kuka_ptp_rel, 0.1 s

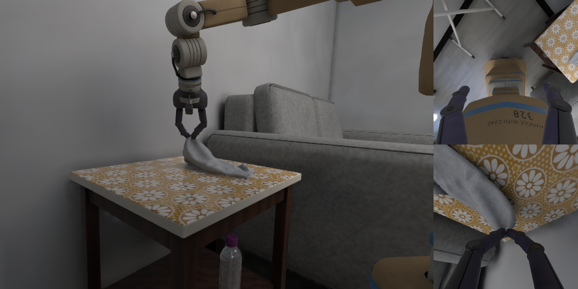R joints 113 58 -122 86 -84 -18 122, 398 -601 600, -3 -50 -87, 100 -6 0, 0, tips 0 -7 148, 0 8 149. L joints 170 -11 -104 83 -67 70 -79, 284 -10 919, 0 0 -100, 0 -100 0, 126, tips 0 75 146, 0 -74 147. Torso joints 209. Camera 386 98 650, -9 -99 -11, -100 9 3

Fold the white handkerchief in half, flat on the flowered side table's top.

R: PTP_REL {A1 -0.29, A2 -0.06, A3 -0.18, A4 -0.42, A5 0.20, A6 -0.15, A7 -0.33}
